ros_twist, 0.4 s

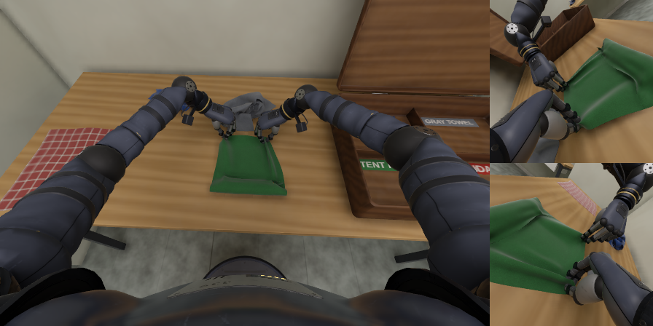R 605 -81 16, 0 1 -100, 5 100 1, 0, tips 15 41 123, 23 55 125, 6 55 124, -10 43 56, -22 41 51. L 605 71 42, 0 -2 -100, 1 100 -2, 0, tips 14 -37 126, 24 -47 125, 8 -50 127, -10 -43 56, -22 -42 51. Base. Head 0 58. Camera 119 0 621, 53 0 -85, 0 -100 0

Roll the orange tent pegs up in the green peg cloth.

right_twist: {linear: {x: -0.005, y: -0.002, z: 0.036}, angular: {x: 0.00, y: 0.00, z: 0.00}}
right_gripper: {position: 0.000}
right_thumb: {thumb_x: 0.002, thumb_y: 0.003, thumb_z: -0.002}
right_index: {index_x: 0.000, index_y: -0.003, index_z: -0.001}
right_middle: {middle_x: 0.000, middle_y: -0.003, middle_z: 0.001}
right_ring: {ring_x: 0.000, ring_y: 0.000, ring_z: 0.000}
right_little: {little_x: 0.000, little_y: 0.000, little_z: 0.000}
left_twist: {linear: {x: 0.000, y: 0.000, z: 0.000}, angular: {x: 0.00, y: 0.00, z: 0.00}}
left_gripper: {position: 0.000}
left_thumb: {thumb_x: 0.000, thumb_y: 0.000, thumb_z: 0.000}
left_index: {index_x: 0.000, index_y: 0.000, index_z: 0.000}
left_middle: {middle_x: 0.000, middle_y: 0.000, middle_z: 0.000}
left_ring: {ring_x: 0.000, ring_y: 0.000, ring_z: 0.000}
left_little: {little_x: 0.000, little_y: 0.000, little_z: 0.000}
cmd_vel: {linear: {x: 0.000, y: 0.000}, angular: {z: 0.000}}
head: {pan: 0.00, tilt: 0.00}
